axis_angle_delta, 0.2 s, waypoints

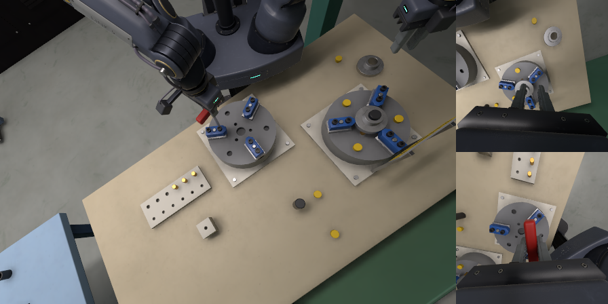R 334 -86 249, -1 0 -100, -73 -69 1, 20. L 303 398 292, 0 -1 -100, 0 100 -1, 24. Base. Camera 638 22 763, -31 -14 -94, 13 97 -19

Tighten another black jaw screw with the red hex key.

right position: 0.2 -0.3 -1.3; rotation: -0.01 -0.04 1.00 9.1; gripper: 0.0
left position: 0.0 0.0 -0.1; gripper: 2.5
base: 0.0 0.0 0.0
